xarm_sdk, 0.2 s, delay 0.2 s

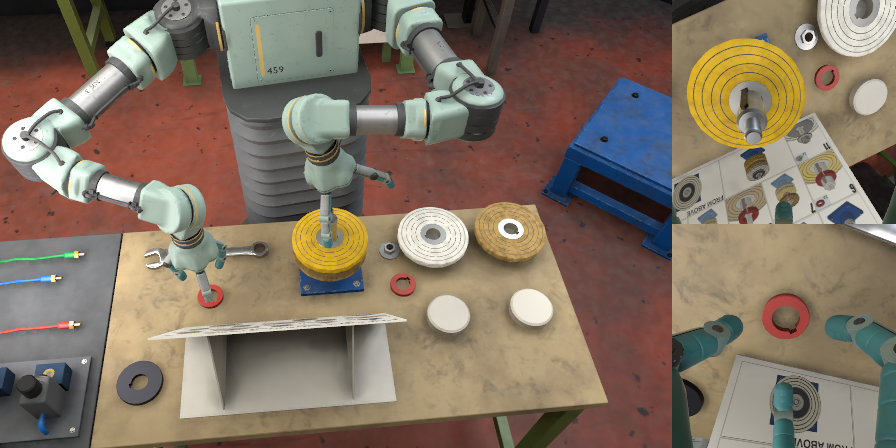R 421 -265 883, 0 0 -100, 35 94 0, 72, tips 0 -44 147, 38 22 146, -38 22 146. L 398 36 1031, 0 24 -97, -3 97 24, 142, tips 0 98 136, 85 -49 136, -85 -49 137. Base. Camera 1101 -131 1936, -58 13 -80, 21 98 0
right.set_servo_cartesian([420.7, -264.8, 882.6, 179.8, -0.3, 159.4])
right.set_gripper_position(432)
right.move_thumb(0.0, -44.3, 146.7)
right.move_index(38.1, 22.1, 146.4)
right.move_middle(-38.2, 21.7, 146.0)
left.set_servo_cartesian([398.2, 35.6, 1030.8, 166.2, 0.6, -178.6])
left.set_gripper_position(850)
left.move_thumb(0.0, 97.8, 136.3)
left.move_index(84.8, -49.0, 136.3)
left.move_middle(-84.6, -49.0, 136.6)
base.move(0.0, 0.0, 0.0)

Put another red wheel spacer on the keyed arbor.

right.set_servo_cartesian([420.8, -263.5, 882.1, 180.0, -0.3, 159.4])
right.set_gripper_position(434)
right.move_thumb(0.0, -44.8, 146.9)
right.move_index(37.9, 22.2, 146.6)
right.move_middle(-38.5, 21.9, 146.1)
left.set_servo_cartesian([402.9, 160.1, 998.9, 170.5, 1.5, -171.1])
left.move_thumb(0.0, 98.0, 136.2)
left.move_index(85.1, -49.2, 136.2)
left.move_middle(-84.7, -49.0, 136.5)
base.move(-0.1, 0.0, 0.0)
